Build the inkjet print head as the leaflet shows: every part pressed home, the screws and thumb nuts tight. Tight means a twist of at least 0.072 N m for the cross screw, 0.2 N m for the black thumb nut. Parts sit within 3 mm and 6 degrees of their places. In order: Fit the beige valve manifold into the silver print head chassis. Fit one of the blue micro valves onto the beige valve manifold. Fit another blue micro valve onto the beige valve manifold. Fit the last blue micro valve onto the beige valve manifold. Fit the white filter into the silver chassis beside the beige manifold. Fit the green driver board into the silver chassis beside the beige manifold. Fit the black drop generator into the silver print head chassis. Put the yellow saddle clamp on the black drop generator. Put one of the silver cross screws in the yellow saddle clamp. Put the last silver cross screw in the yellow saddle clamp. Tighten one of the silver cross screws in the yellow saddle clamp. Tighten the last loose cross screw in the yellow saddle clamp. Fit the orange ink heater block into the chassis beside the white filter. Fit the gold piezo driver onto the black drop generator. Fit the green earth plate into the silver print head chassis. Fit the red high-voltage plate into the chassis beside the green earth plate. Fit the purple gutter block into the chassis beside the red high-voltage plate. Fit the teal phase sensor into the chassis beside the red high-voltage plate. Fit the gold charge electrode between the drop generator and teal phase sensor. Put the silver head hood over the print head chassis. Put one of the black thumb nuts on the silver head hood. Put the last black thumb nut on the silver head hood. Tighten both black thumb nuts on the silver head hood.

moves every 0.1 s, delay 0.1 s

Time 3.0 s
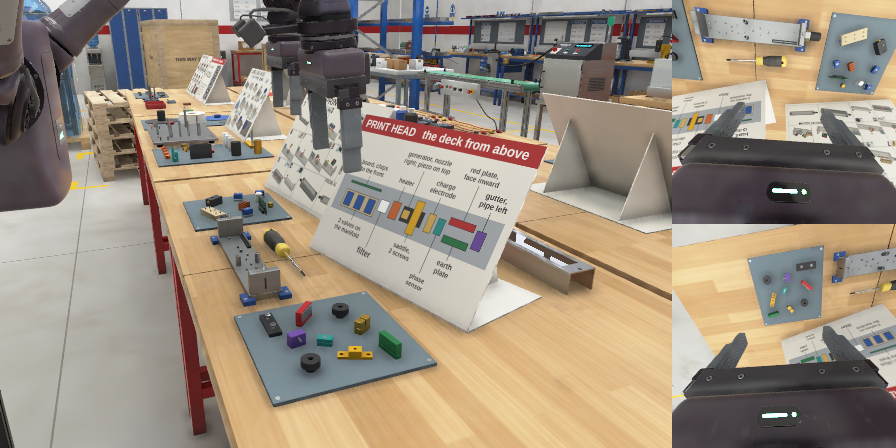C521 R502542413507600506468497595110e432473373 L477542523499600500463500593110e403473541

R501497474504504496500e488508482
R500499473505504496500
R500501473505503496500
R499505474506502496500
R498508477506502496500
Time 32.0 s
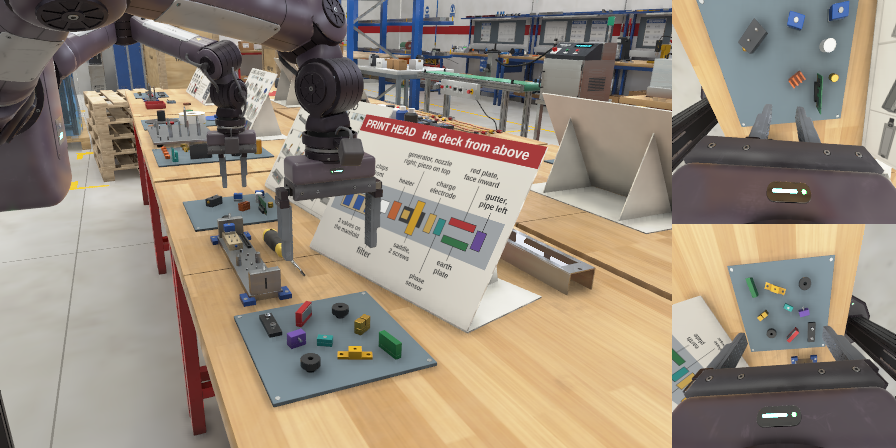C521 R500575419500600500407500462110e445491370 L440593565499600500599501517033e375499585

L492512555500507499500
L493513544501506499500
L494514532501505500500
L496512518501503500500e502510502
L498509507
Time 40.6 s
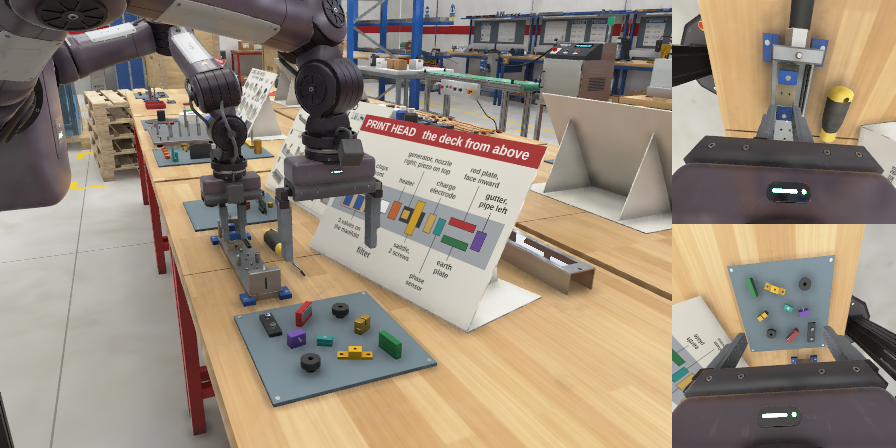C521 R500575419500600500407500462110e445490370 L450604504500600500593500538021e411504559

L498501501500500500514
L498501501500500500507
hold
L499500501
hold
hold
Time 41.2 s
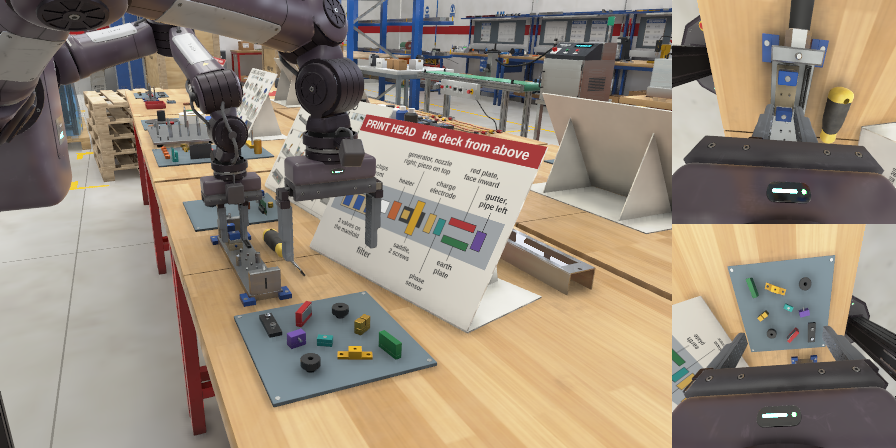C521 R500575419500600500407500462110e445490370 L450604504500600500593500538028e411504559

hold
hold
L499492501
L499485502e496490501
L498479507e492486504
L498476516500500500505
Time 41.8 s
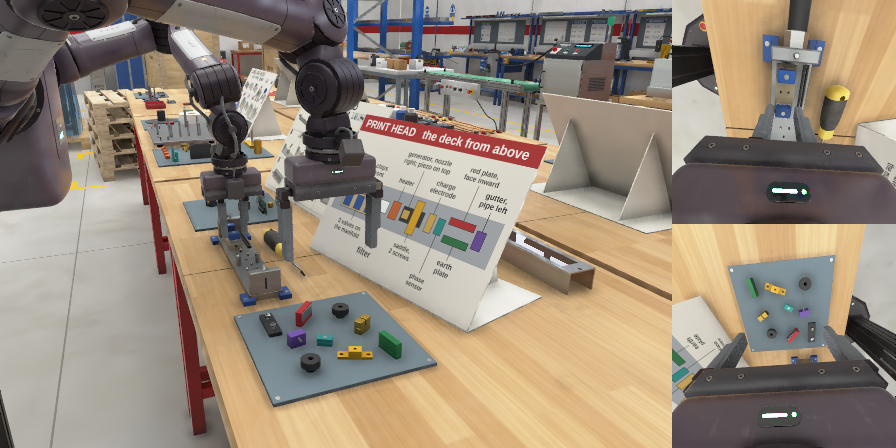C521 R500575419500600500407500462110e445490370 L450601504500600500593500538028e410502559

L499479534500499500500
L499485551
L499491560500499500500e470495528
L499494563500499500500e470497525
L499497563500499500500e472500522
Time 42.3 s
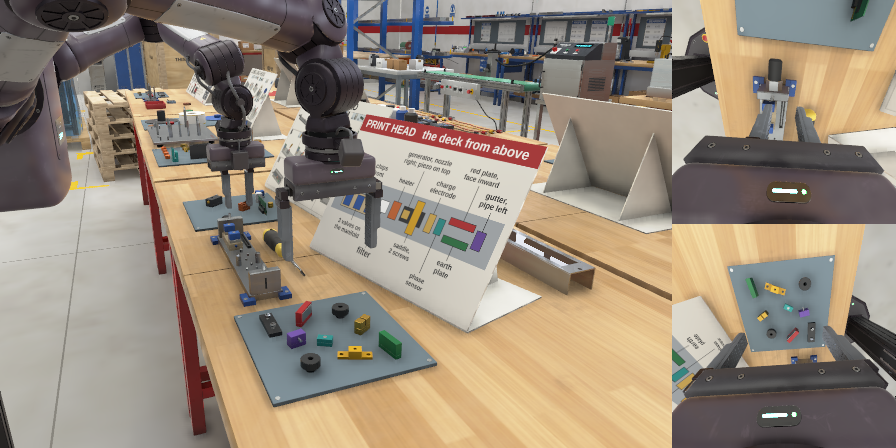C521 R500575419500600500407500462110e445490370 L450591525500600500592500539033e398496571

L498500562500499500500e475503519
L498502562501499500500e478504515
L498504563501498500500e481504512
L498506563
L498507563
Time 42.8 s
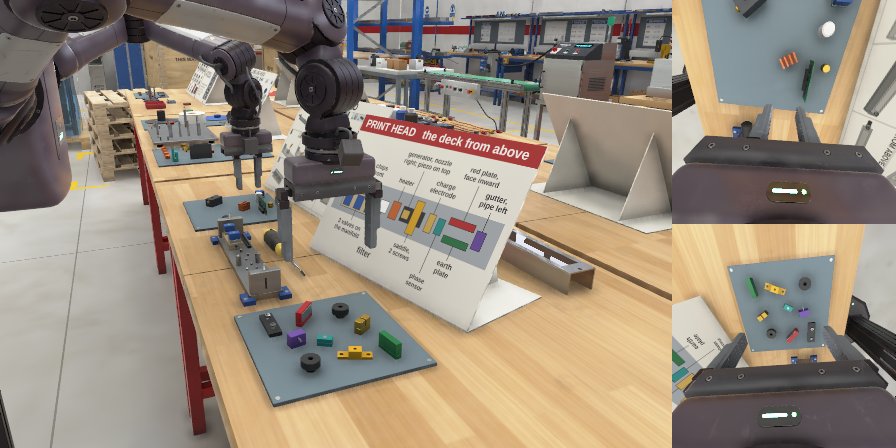C521 R500575419500600500407500462110e445491370 L450592559500600500591500541033e383498581

L498510561500499500500
L500512557501498499500
L500514546e504514503
L499514533e506515502
L498511519500499500500e507511500
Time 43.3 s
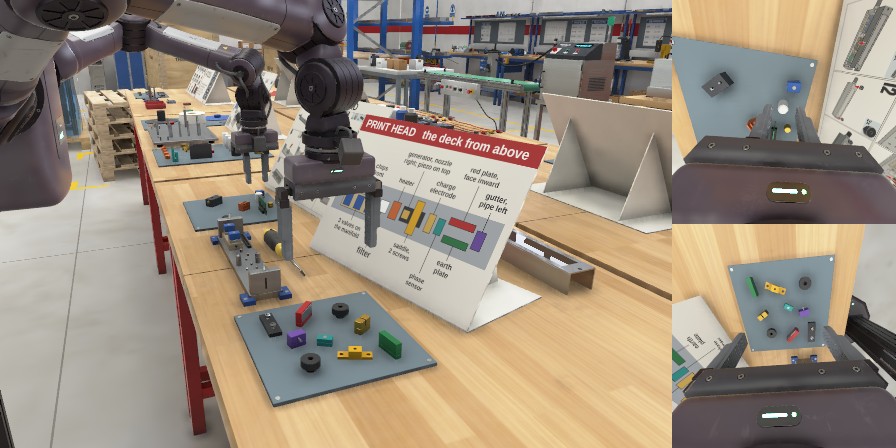C521 R500575419500600500407500462110e445490370 L450598591500600500590500543033e379503585

L499508509e508506498
L499505503e505505499
L499503500e504506500
L500501500e504507500
Le505505499
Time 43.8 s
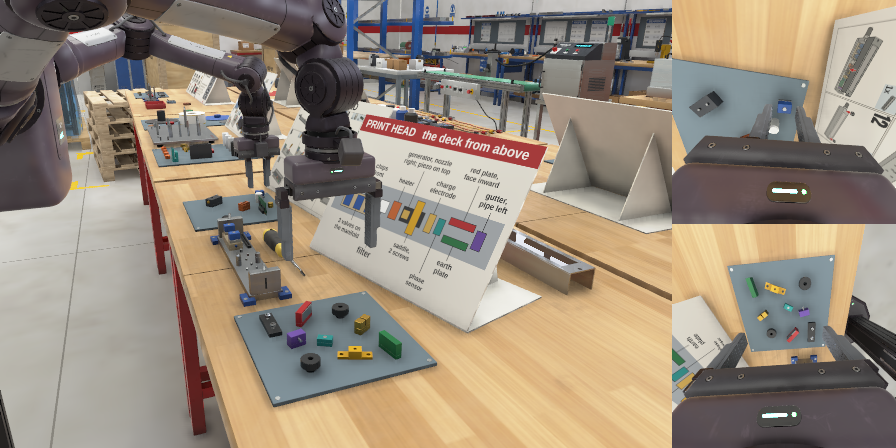C521 R500575419500600500407500462110e445490370 L450602597500600500590500544033e380507586

hold
hold
hold
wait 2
L499499498
hold
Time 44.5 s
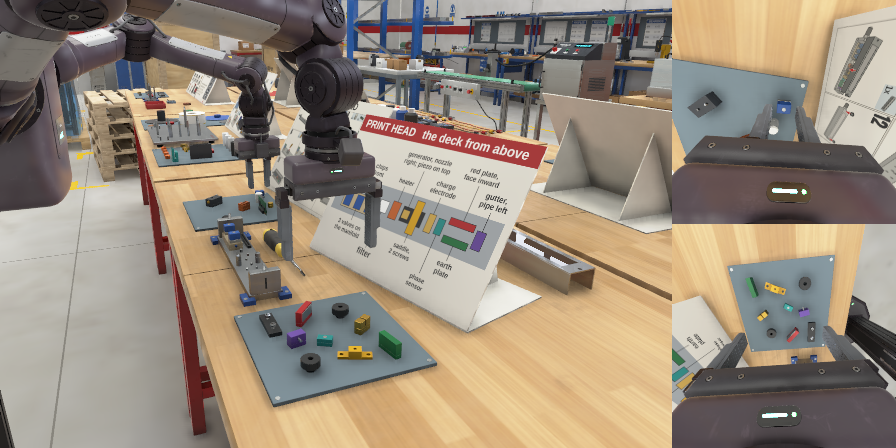C521 R500575419500600500407500462110e445490370 L450603597500600500590500544033e380508586

hold
hold
L499503499
L499507499
L499510499
L499512499
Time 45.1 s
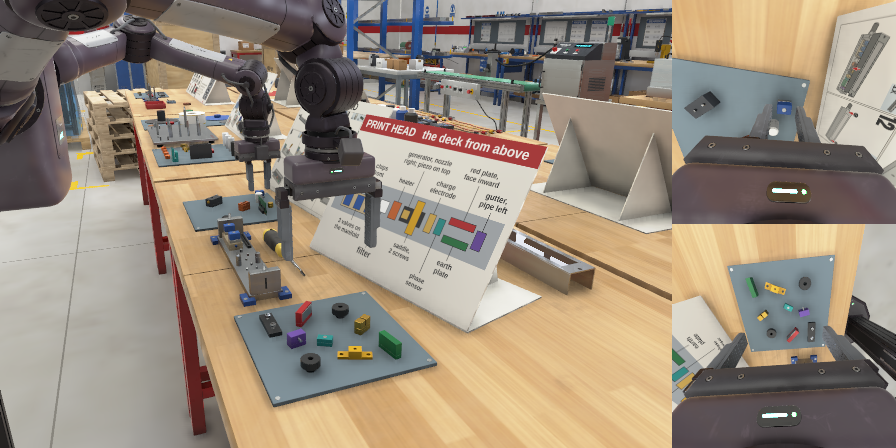C521 R500575419500600500407500462110e445490370 L450605596500600500590500544033e381509586

L499509499
L499505500
hold
hold
L499499500500500500467
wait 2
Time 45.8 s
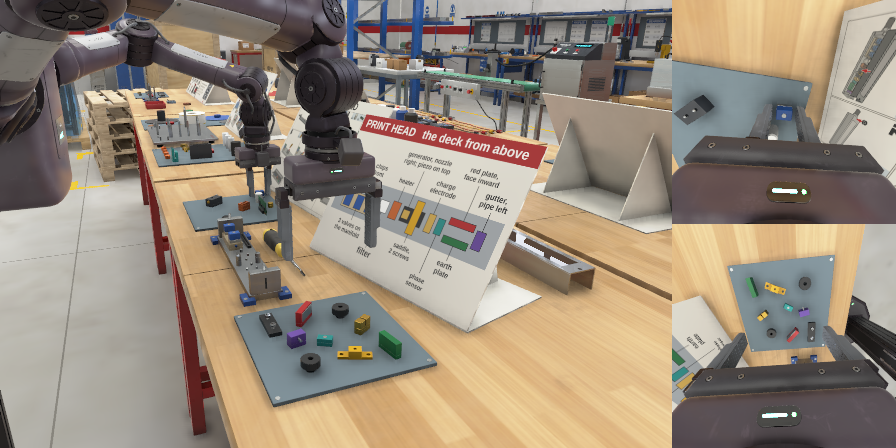C521 R500575419500600500407500462110e445490370 L450608596500600500590500544033e382511586

hold
hold
hold
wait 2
L498493499
L498485498
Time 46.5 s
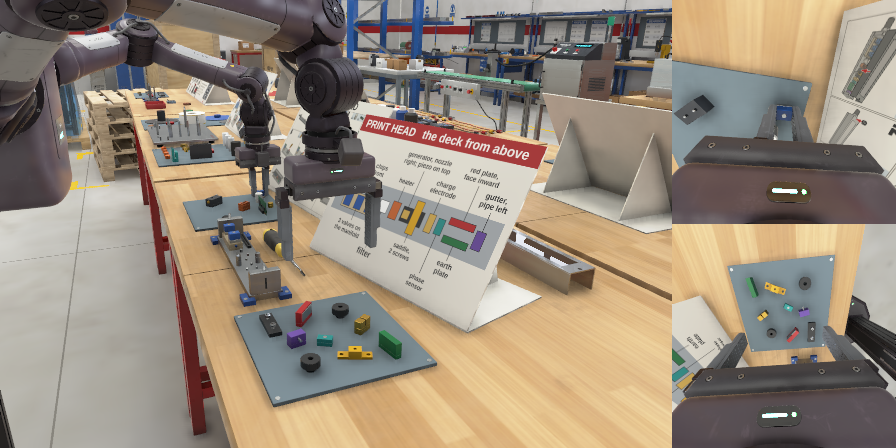C521 R500575419500600500407500462110e445490370 L450609596500600500590500544020e382511586

L498477488
L498473476500501500500
L498473460
L499476448500501500500
L499480443e507489494
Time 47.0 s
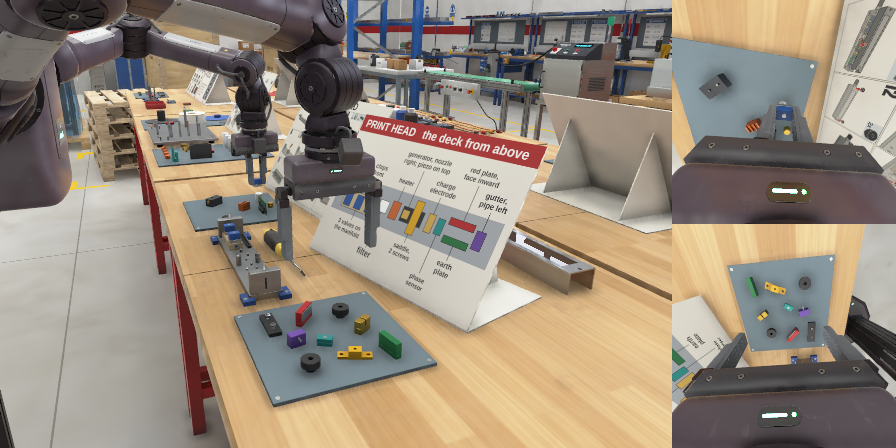C521 R500575419500600500407500462110e445490370 L450597586500600500590500543020e378506586

L498484442500502501500e512484490
L497486440e516483487
L496488439499501500500e517487487
L496491439499501500500e520488485
L497495440e524486480
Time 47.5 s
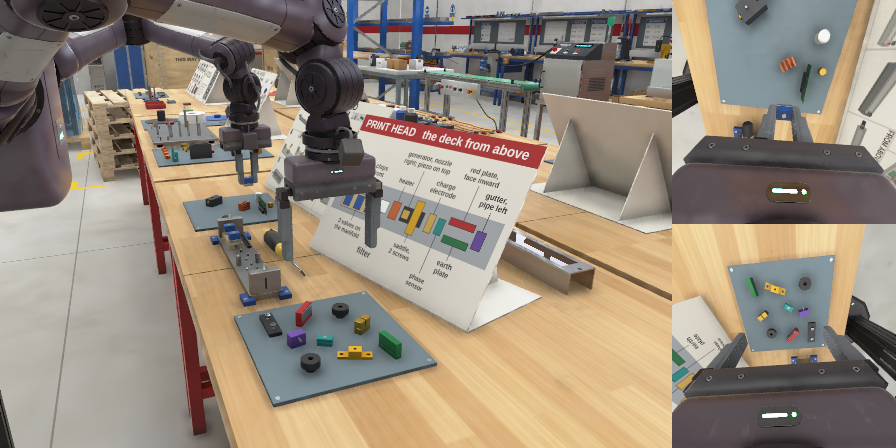C521 R500575419500600500407500462110e445491370 L449588554500600501591500541020e383498581

L497499440499501500500e528490477
L497503440499502500500e530497476
L497509442
L497516449500501500500
L498521464500501500500
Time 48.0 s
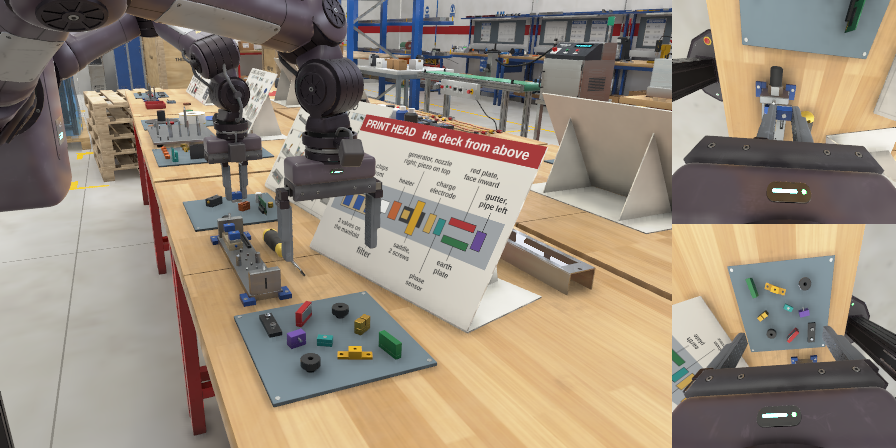C521 R500575419500600500407500462110e445491370 L448589521500600500592500539020e398494570

L498522478499501500500
L498518491
L498512497
L498506499
L498502500
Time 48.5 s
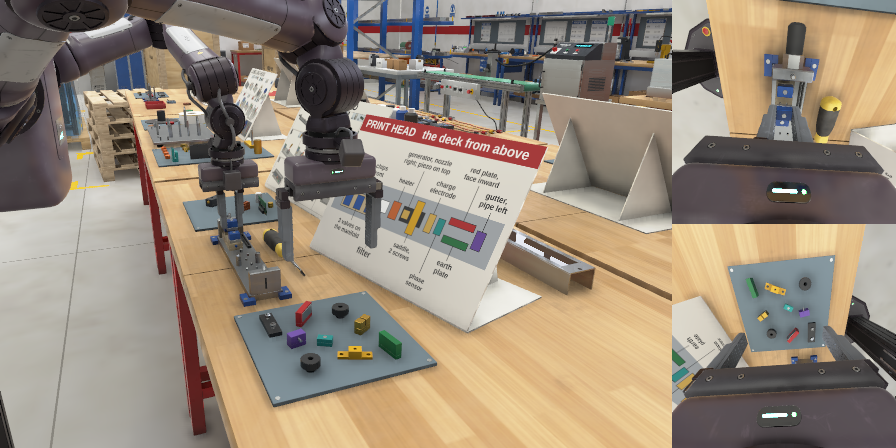C521 R500575419500600500407500462110e445490370 L448599509499600500593500538020e407500563

hold
hold
hold
hold
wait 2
L498500501
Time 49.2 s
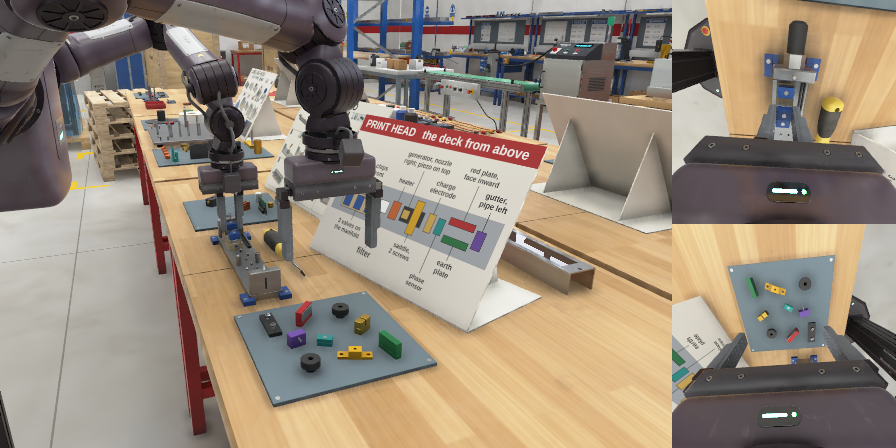C521 R500575419500600500407500462110e445490370 L448600509500600500593500538020e407501563

L498500502
hold
hold
hold
L499499500
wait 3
L498502501
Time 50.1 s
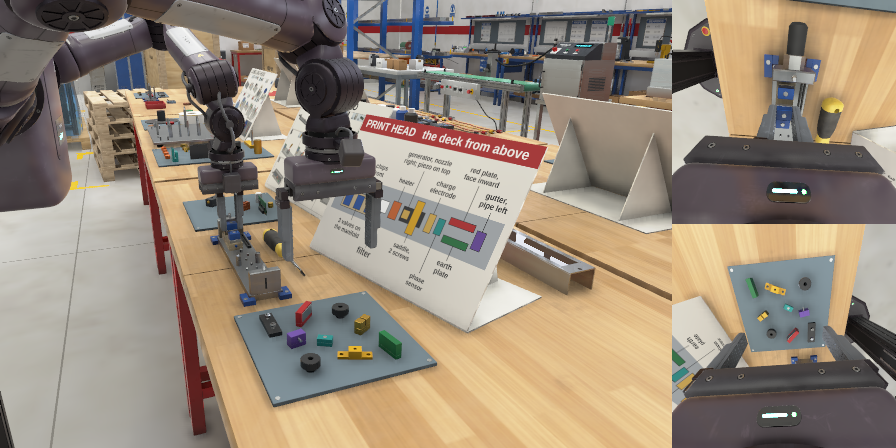C521 R500575419500600500407500462110e445490370 L448600510500600500593500538020e407501564

L498504501
L498504501
L499503501
L499503501
L498504501
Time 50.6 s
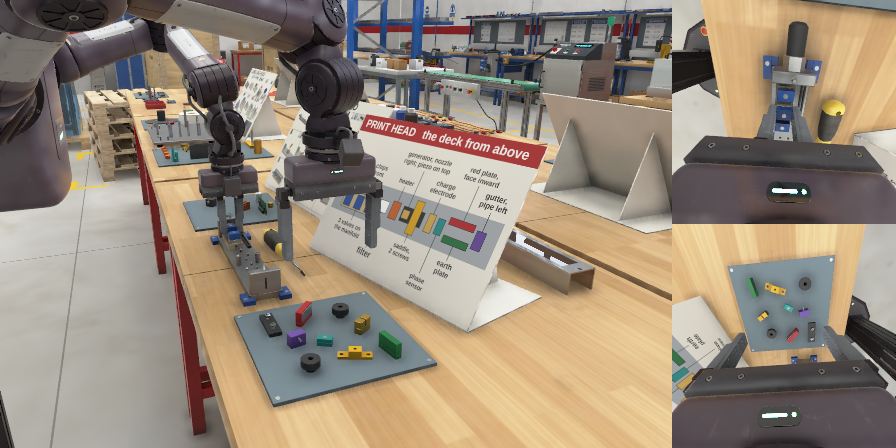C521 R500575419500600500407500462110e445490370 L448602510500600500593500538020e407502564

L498504500e502500498
L498504500
L498504500
L498504500
L498503500
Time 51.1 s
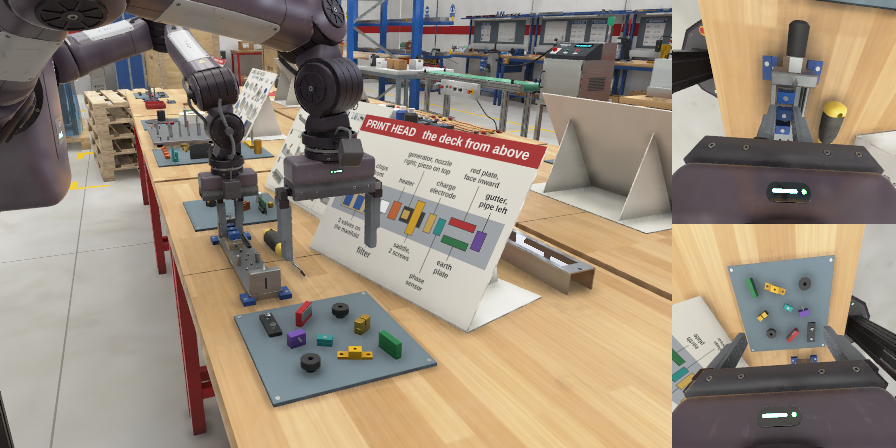C521 R500575419500600500407500462110e445490370 L448603510500600500593500538020e408502563

L498501500
hold
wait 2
L498501500500500500515
hold
hold
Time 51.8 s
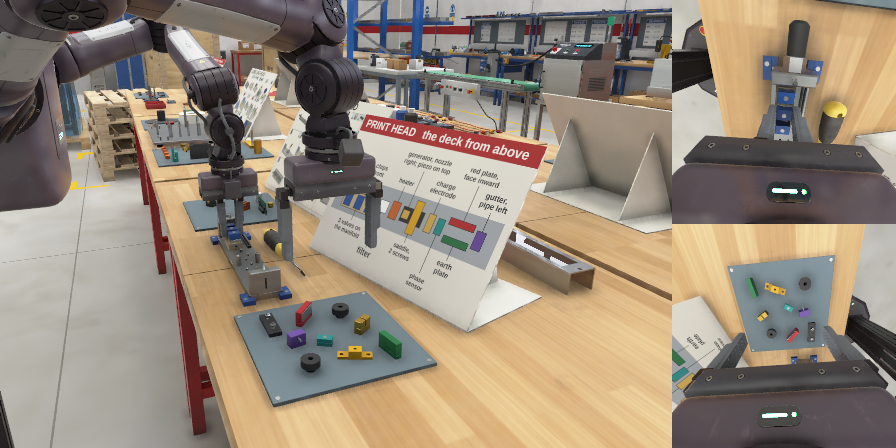C521 R500575419500600500407500462110e445490370 L448603510500600500593500538020e408502563

hold
hold
L499499501
L499500501
L499502501
L499504501
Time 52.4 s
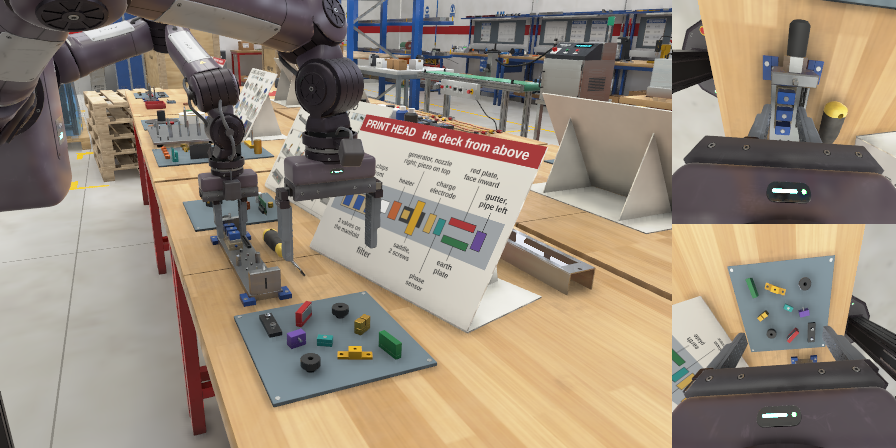C521 R500575419500600500407500462110e445490370 L448604510500600500593500538035e408502563

L499505501
L499504501
L498503500
L498502500
hold
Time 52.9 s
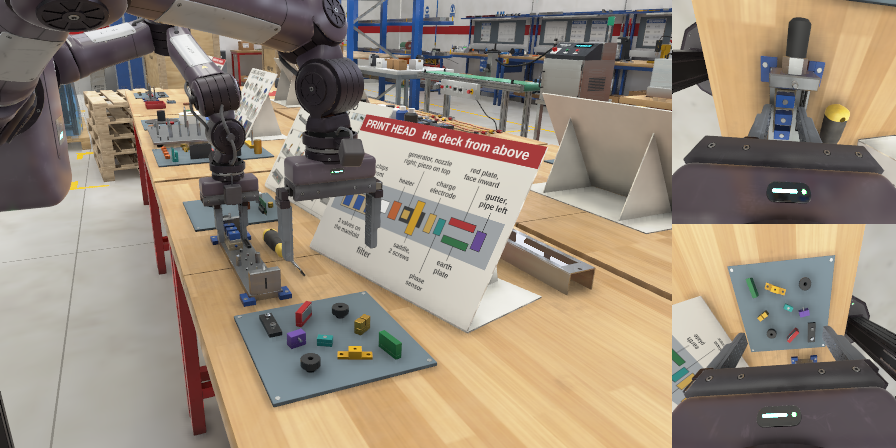C521 R500575419500600500407500462110e445490370 L448606510500600500593500538035e408504563

hold
L499499501500500500464
hold
hold
hold
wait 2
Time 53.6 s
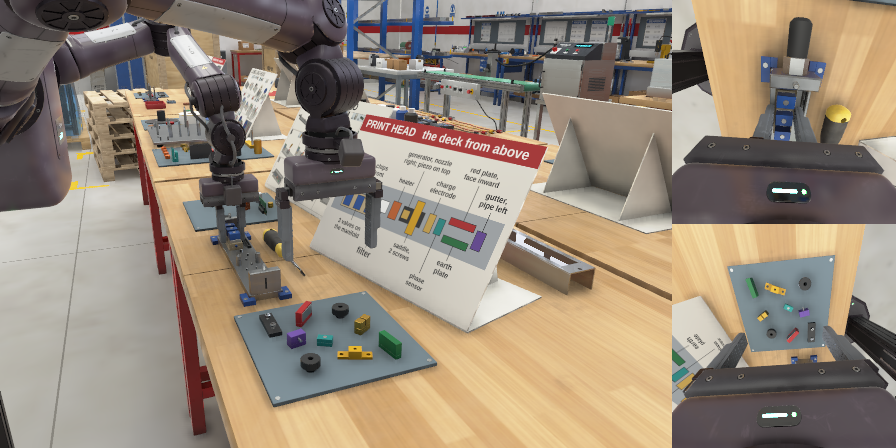C521 R500575419500600500407500462110e445490370 L448607510499600500593500538027e408504563

hold
L498501500
L498502500
L498503500
L498504501
L498503501
L498502501500500500514
L498501500500500500509
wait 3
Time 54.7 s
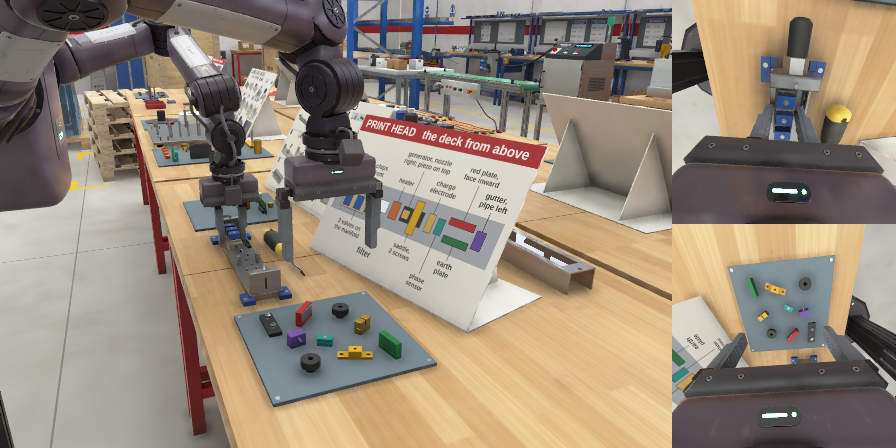C521 R500575419500600500407500462110e445490370 L448607510499600500593500538039e409504563

hold
hold
hold
L499493501
L499486501
L499479501
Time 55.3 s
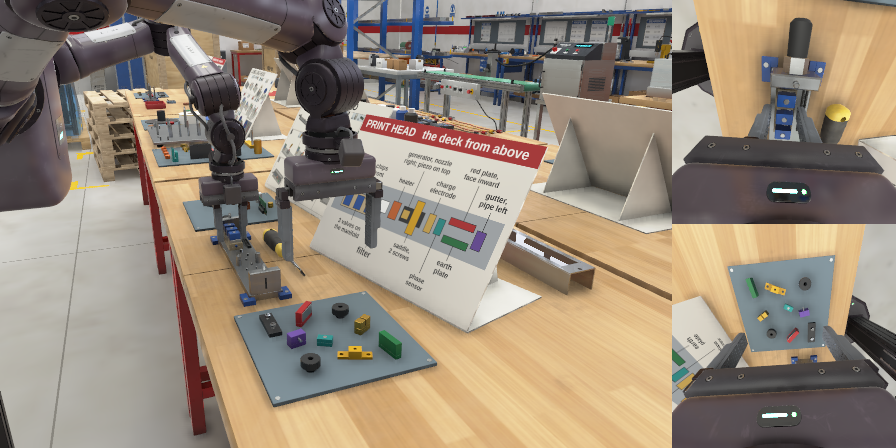C521 R500575419500600500407500462110e445490370 L448605510499600500593500538035e408504563

L499476502500500499494
L499475512e488485506
L500476526e482485512
L501481541500500501504e477490519
L501487553e474495522
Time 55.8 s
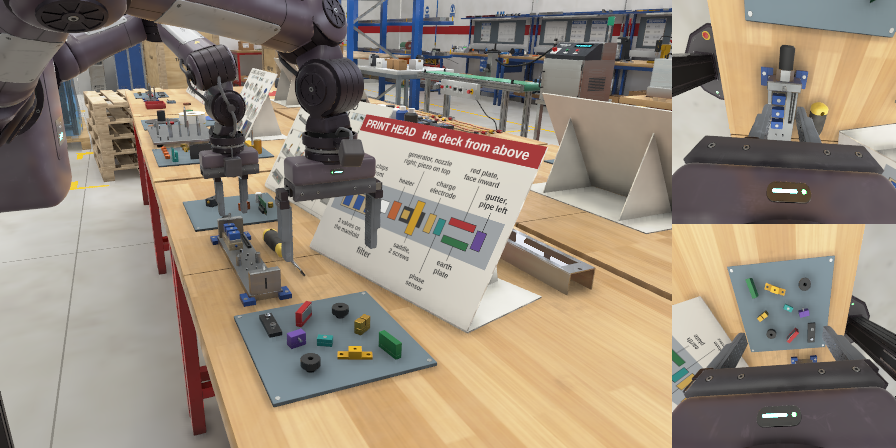C521 R500575419500600500407500462110e445491370 L448593517500600500593500538029e402497567

L501493559500500500500e473499522
L501497560e475501519
L502501560e478503516
L501504560e482505513
L501506560e486506510
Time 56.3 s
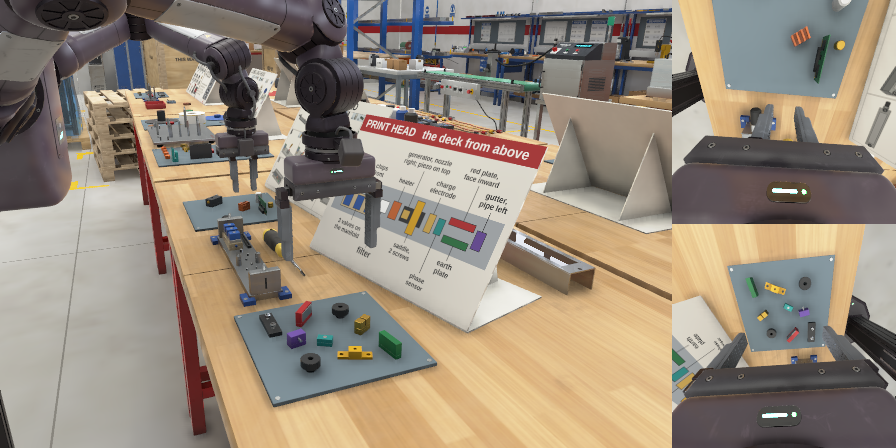C521 R500575419500600500407500462110e445490370 L449591550500600500593500538029e387496579

L502508559e491506507
L502511555
L501513551
L500514541e501516505
L500513529e503516504
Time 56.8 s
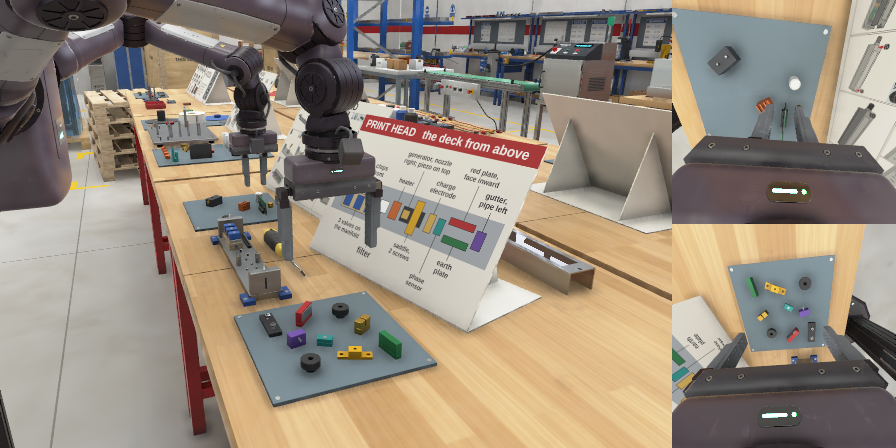C521 R500575419500600500407500462110e445490370 L451597580500600500593500538029e381500583

L499510517
L499507508
L499505502
L499503500
L499501499
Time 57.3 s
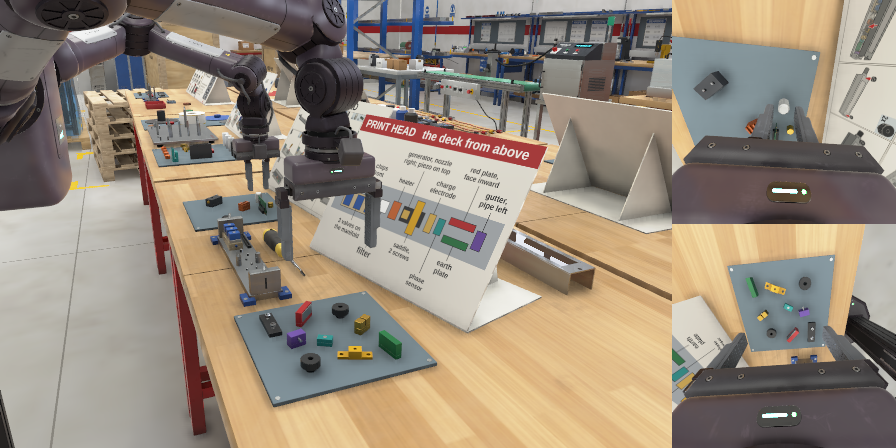C521 R500575419500600500407500462110e445490370 L451602587500600500593500538029e381504585

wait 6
L499500499
hold
hold
L499499499
hold
hold
L499503500
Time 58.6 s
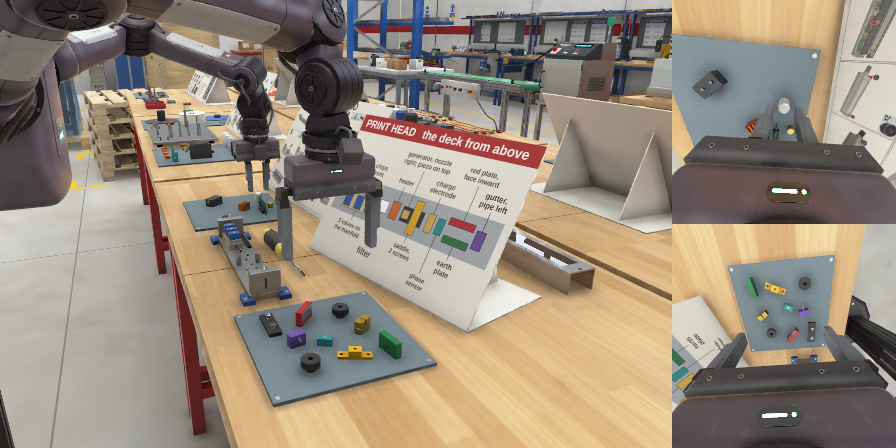C521 R500575419500600500407500462110e445490370 L451602586500600500593500538029e381505585

L499506500
L499510500e504512501
L499512500e504513501
L499510500
L499504500
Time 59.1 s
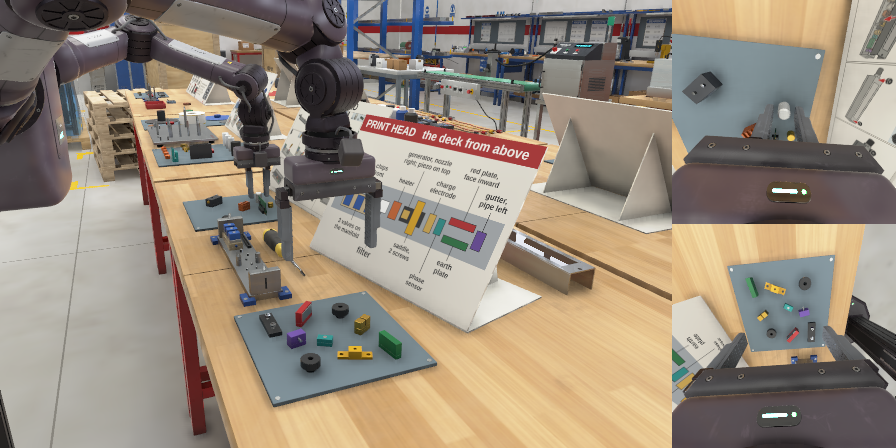C521 R500575419500600500407500462110e445490370 L451607586500600500593500538029e382508585

hold
L498500499
hold
L499499500500500500470
hold
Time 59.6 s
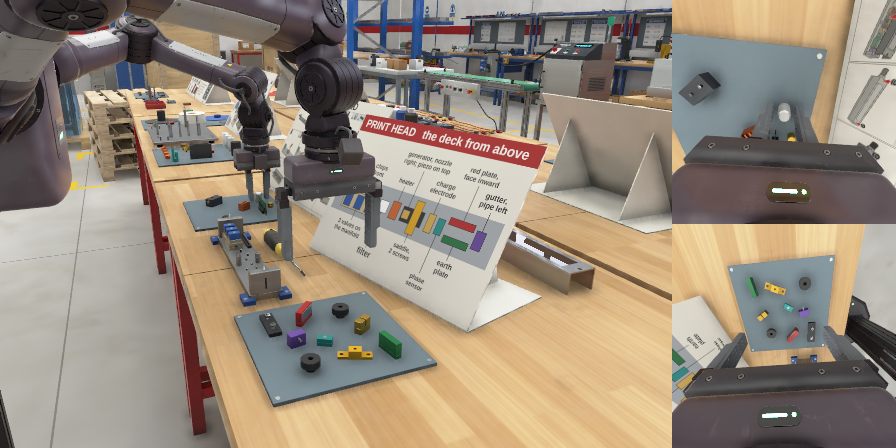C521 R500575419500600500407500462110e445490370 L451608586500600500593500538029e382509585

hold
hold
hold
hold
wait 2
L499492500
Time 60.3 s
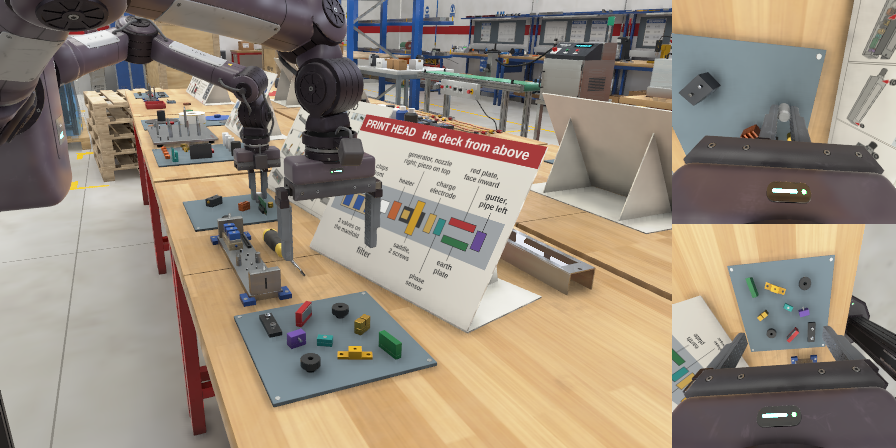C521 R500575419500600500407500462110e445490370 L451608586500600500593500538016e382509585

L499484499
L499478493
L498475483
L498476467
L499481451
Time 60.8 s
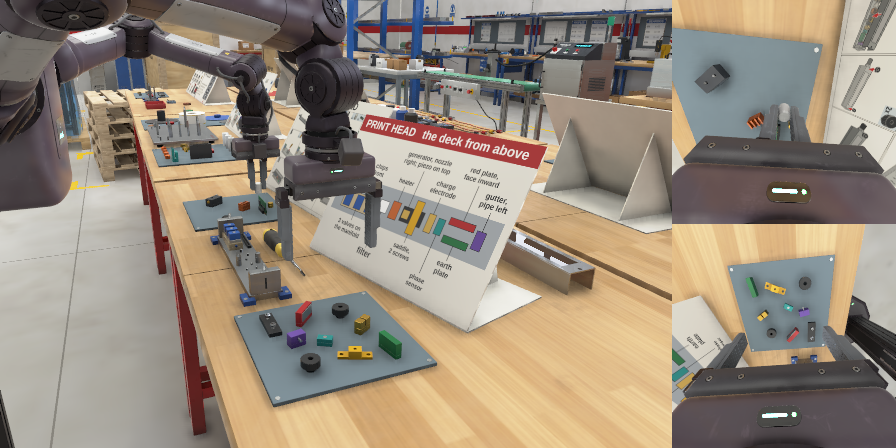C521 R500575419500600500407500462110e445490370 L451599583500600500593500538016e380505585

L501486442e514492491
L503488438e520490487
L502491436e524485482
L501494436e526487480
L500496436e528493478
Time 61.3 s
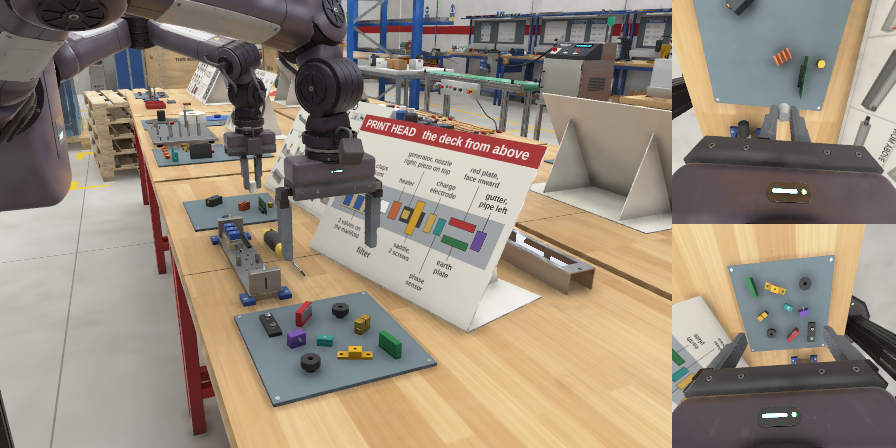C521 R500575419500600500407500462110e445490370 L452591552500600501593500538016e387500580

L501497437
L503500438
L504503438e533497466
L503508440e531494461
L501512445e528501463
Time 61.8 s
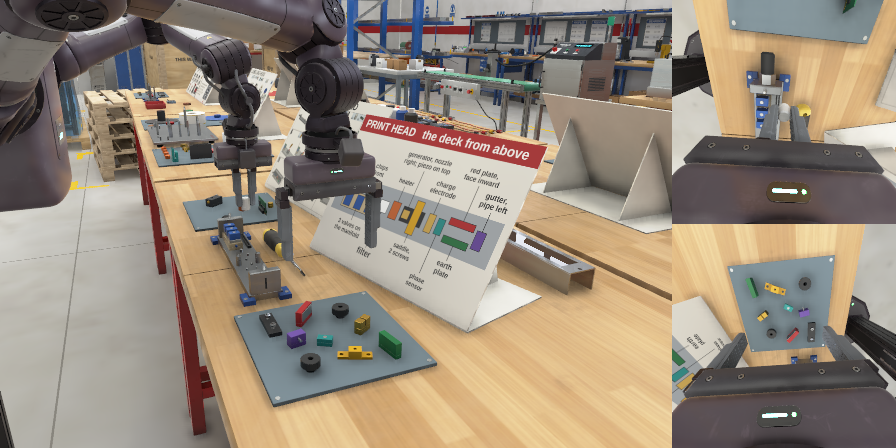C521 R500575419500600500407500462110e445490370 L454591517499600501593500538016e404497565

L499518460
L498521477
L497519491
L497513499
L498507501
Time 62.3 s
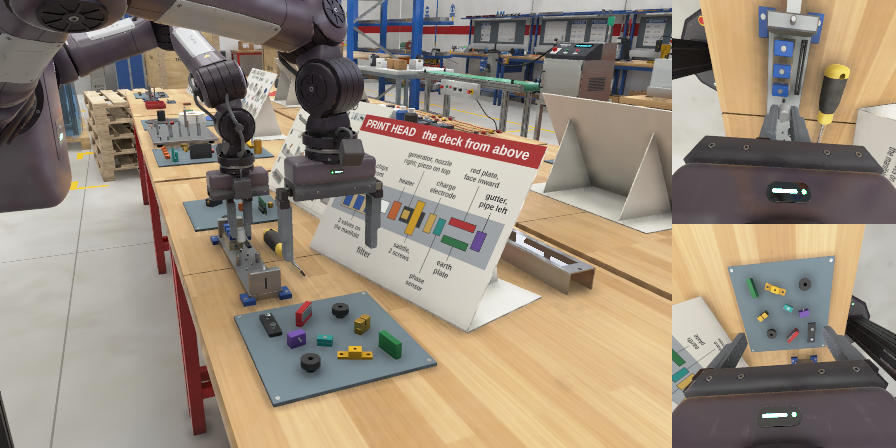C521 R500575419500600500407500462110e445491370 L455601498499600501593500538016e414501553

L498503501
hold
hold
hold
hold
